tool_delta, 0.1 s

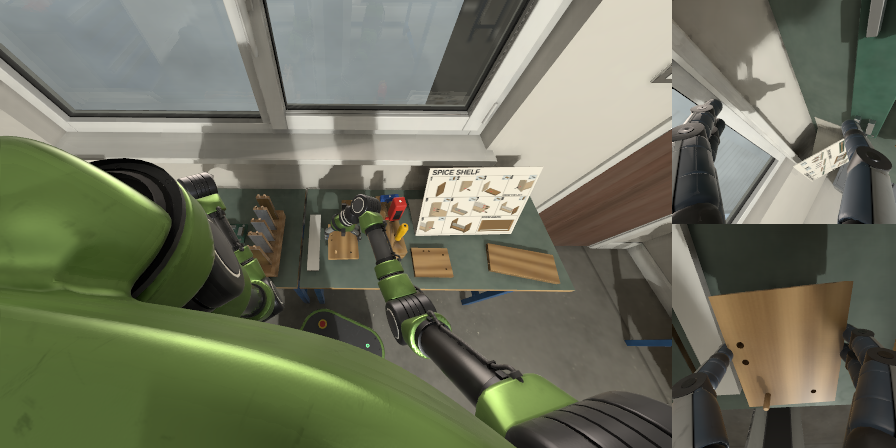R 26 833 385, 0 100 0, 100 0 2, 113, tips 0 -64 146, 12 66 147, -12 66 147. L -485 655 468, -38 61 69, -46 53 -72, 126, tips 0 75 145, 12 -74 147, -12 -74 147. Base. Camera 893, 0 88 47, 100 0 0

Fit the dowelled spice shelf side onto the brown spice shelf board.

R502506483510501500485t500546498i500460501m500461501 L504482494506501491500i500500500m500500500 B500500500
